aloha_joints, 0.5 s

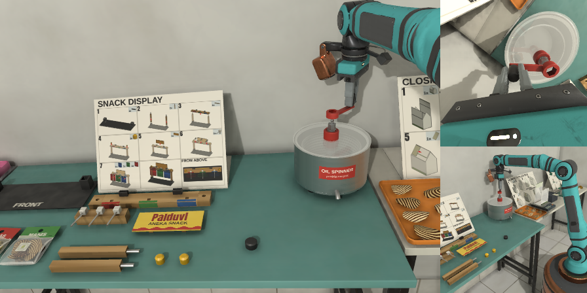R joints 17 13 81 0 85 -51, 761 -216 230, 1 0 -100, -56 83 0, 20. Camera -40 381 641, 85 -21 -48, -30 -95 -11
[0.301, 0.226, 1.413, 0.005, 1.491, -0.896, 0.19]

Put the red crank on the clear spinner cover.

[0.300, 0.226, 1.432, 0.005, 1.474, -0.904, 0.00]
